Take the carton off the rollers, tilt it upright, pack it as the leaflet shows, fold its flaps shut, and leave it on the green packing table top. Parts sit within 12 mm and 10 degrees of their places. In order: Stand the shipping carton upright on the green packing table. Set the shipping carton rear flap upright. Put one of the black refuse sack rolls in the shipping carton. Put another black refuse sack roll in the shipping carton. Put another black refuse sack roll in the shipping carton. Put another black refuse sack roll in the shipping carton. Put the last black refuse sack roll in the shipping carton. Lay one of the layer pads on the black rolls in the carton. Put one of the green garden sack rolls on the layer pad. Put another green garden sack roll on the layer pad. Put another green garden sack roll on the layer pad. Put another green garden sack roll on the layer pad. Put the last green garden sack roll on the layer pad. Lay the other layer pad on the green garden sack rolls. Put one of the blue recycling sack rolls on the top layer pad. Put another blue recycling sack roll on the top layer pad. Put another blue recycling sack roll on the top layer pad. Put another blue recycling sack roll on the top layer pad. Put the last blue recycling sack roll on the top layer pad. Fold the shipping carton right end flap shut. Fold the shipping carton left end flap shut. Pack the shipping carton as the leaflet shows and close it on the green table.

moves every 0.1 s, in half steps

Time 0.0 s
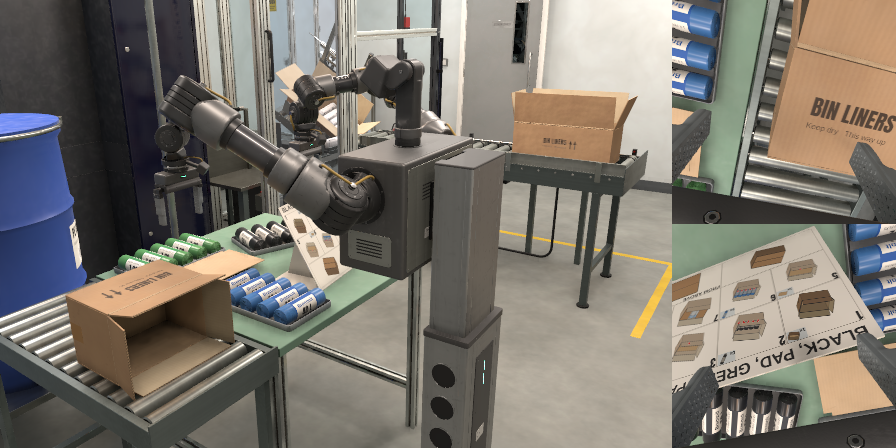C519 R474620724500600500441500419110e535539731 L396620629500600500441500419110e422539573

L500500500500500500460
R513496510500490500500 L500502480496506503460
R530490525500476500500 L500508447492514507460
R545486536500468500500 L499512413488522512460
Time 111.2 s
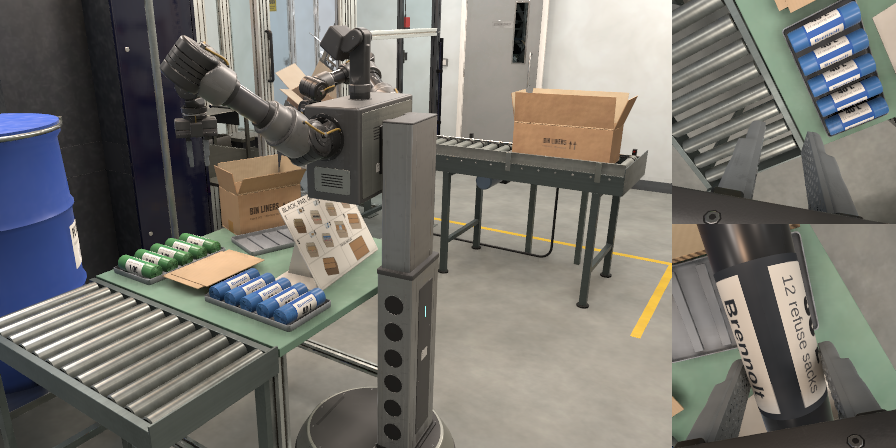C519 R471629821495599509585500553054e524540843 L404591660500600500597500526030e418519599

R401490560e446498484
R404490559e439498478
R405488557
R404488559
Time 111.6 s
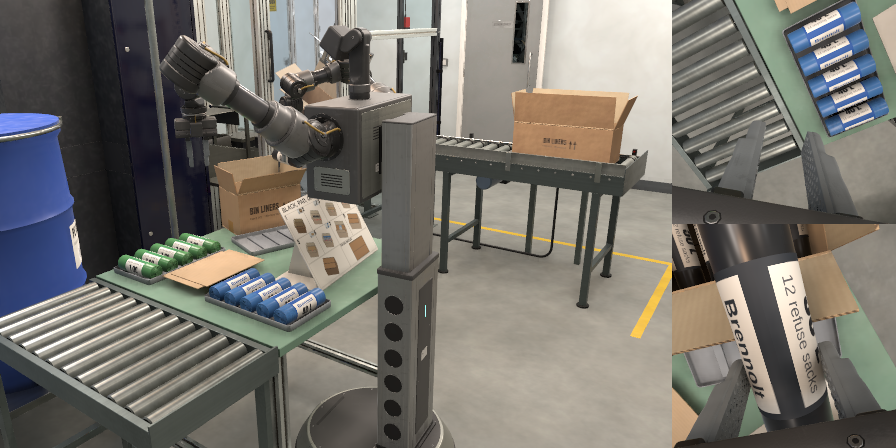C519 R452627833495600508585500553054e512540839 L404591660500600500597500526030e417519599

R401490560502498501500
R404492559
R405492557
R414490552
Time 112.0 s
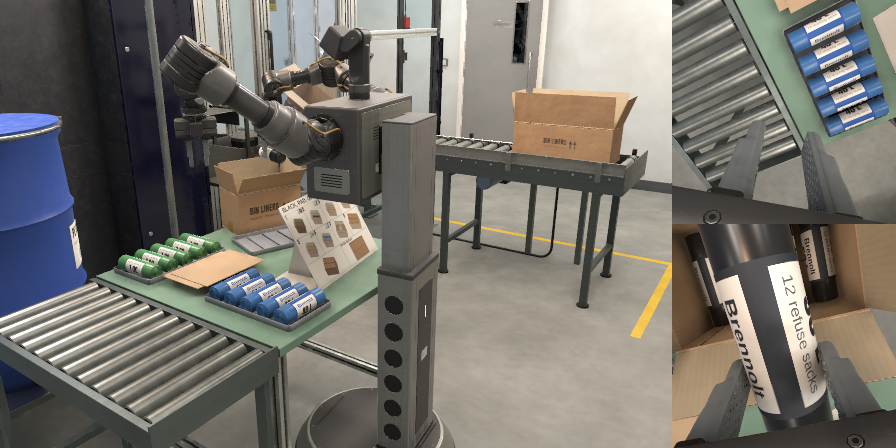C519 R435625843495600508584500554054e495542831 L404591660500600500597500526030e418519599

R426492545
R454496527
hold
hold
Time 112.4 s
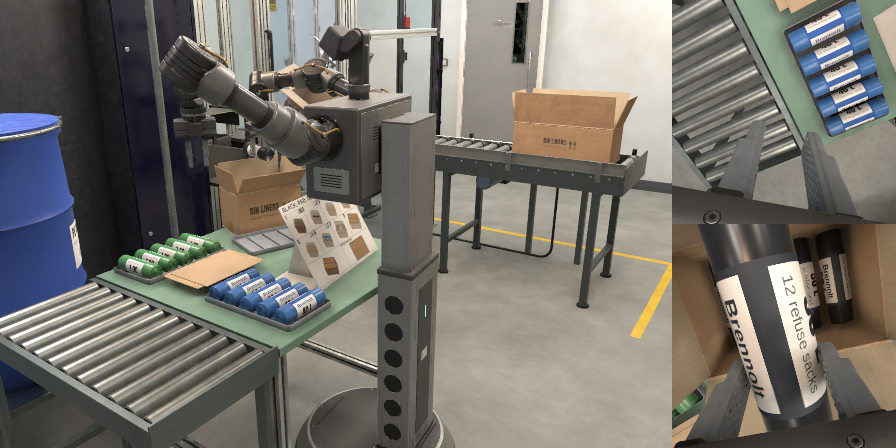C519 R422624851495600508584500554054e483546823 L403592660500600500597500526030e418519599

R504498502
hold
hold
R497528501
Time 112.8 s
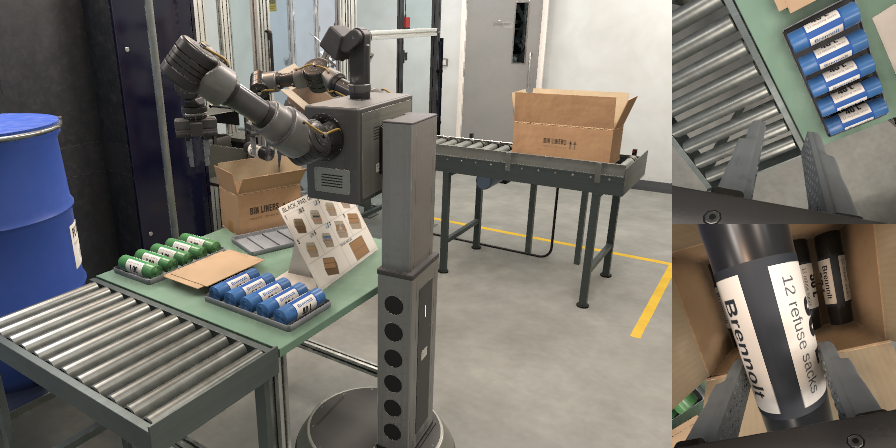C519 R422624851495599509584500554054e484546823 L404591660500600500597500526030e418519599

R496558503
R498586508
R497592512
R495596511
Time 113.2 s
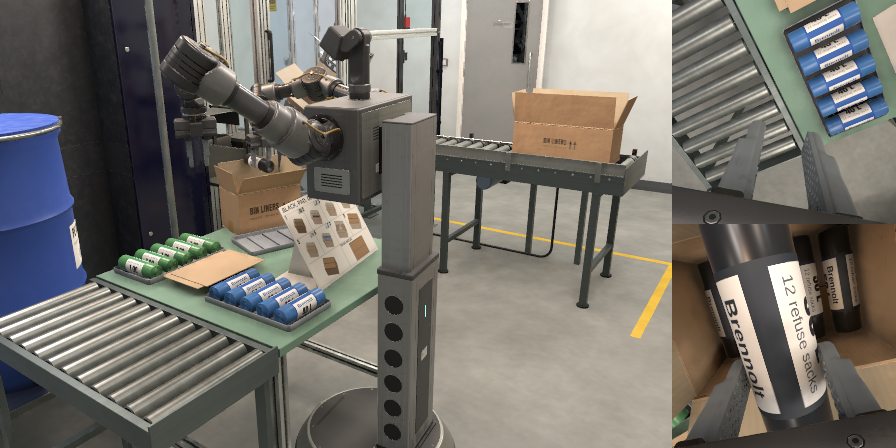C519 R422639852495600509584499554054e482555825 L404591660500600500597500526030e418519599

R490590511
R495592506
R496598503
R499602502
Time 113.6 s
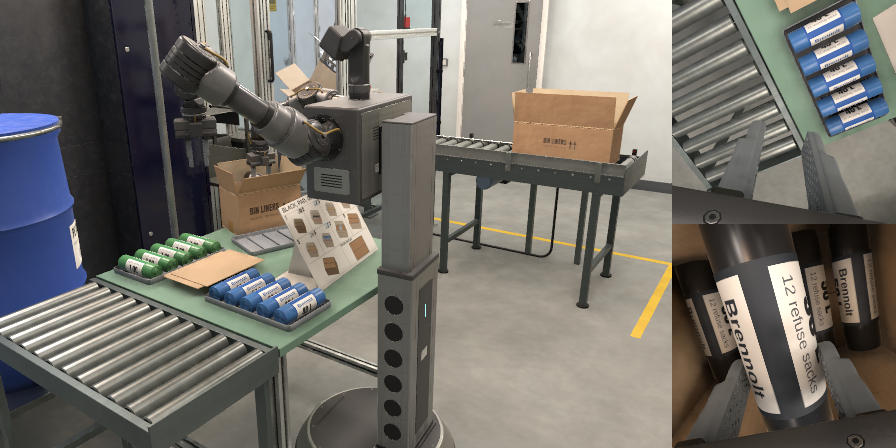C519 R420659854495600509584500554054e478569824 L404591660500600500597500526030e418519599

R501604503
R502606501
R500600500
R498580499
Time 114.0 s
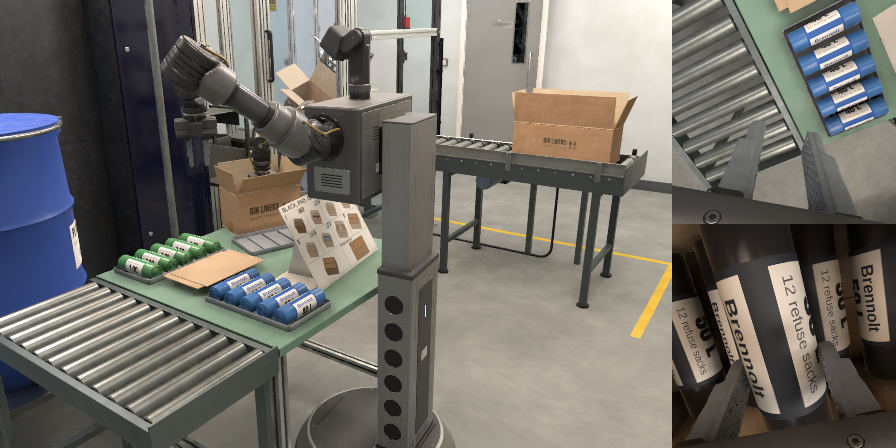C519 R421680854495600509584499554054e475586819 L404591660500600500597500526030e418519599

R498554499
R498530499501498503500
R502520501500498500510
R501508503500500500508
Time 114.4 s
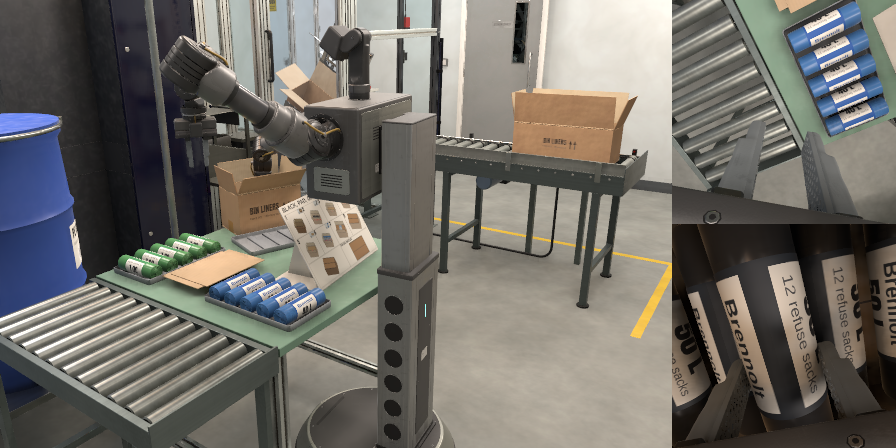C519 R421688854494599509584500554054e473594815 L404591660500600500597500526030e418519599

R500504500
hold
hold
hold
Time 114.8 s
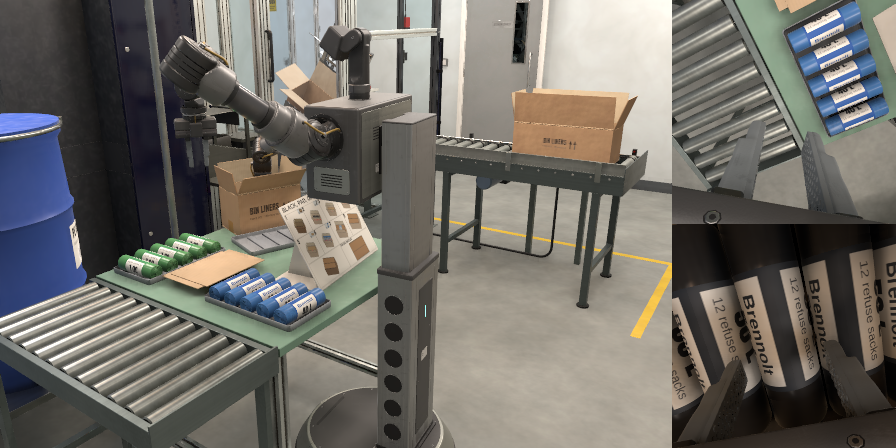C519 R420689854495599509584500554062e473595814 L404591660500600500597500526030e418519599

hold
hold
hold
R500472500
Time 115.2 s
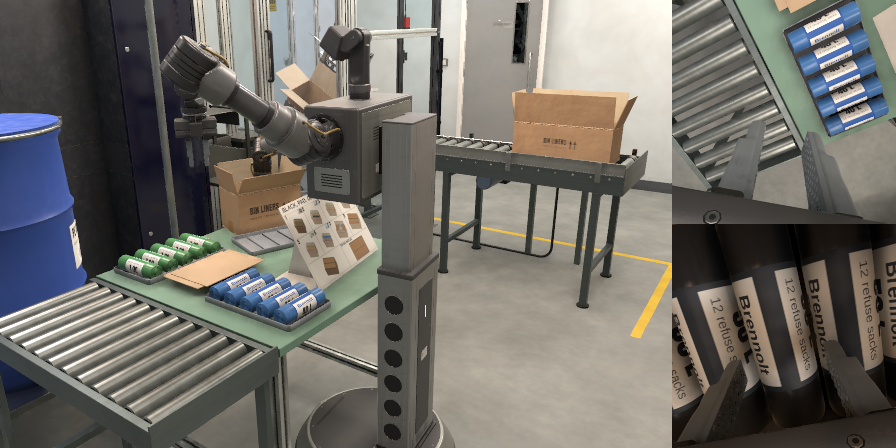C519 R420689854495599509584500554062e473595814 L404591660500600500597500526030e418519599

R500442500
R500414500
R504404497
R503394499
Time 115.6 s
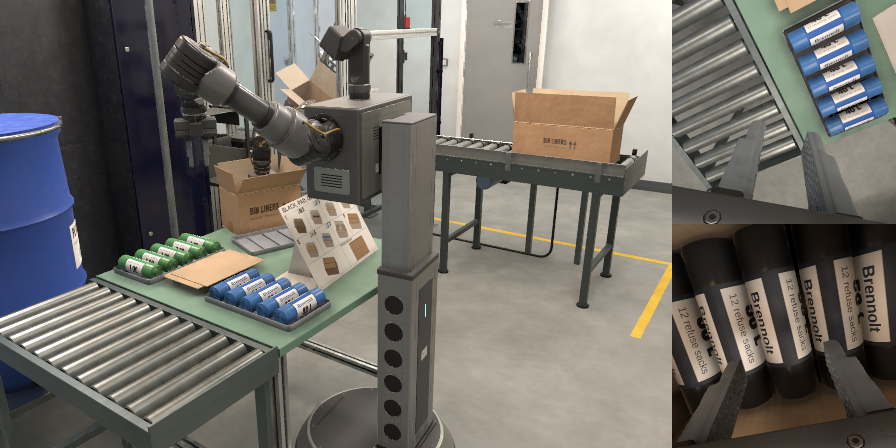C519 R420677854494599509584500554062e476581822 L404591660500600500597500526030e418519599

R504392497
R504394495496502503500
R510394493495502506475
R524408491490506513500
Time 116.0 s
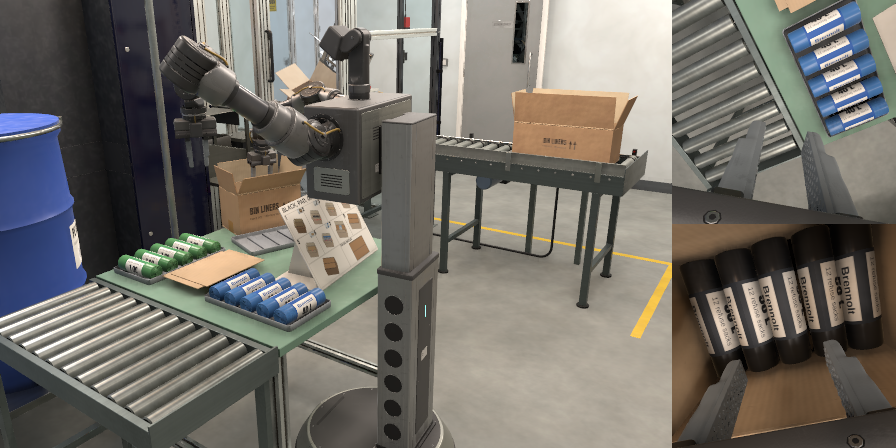C519 R421653853492599508584502554062e483565828 L403591660500600500597500526030e418519599

R535422486484510521500
R541442484479512526500
R543458485478512529500
R543468485478512529500
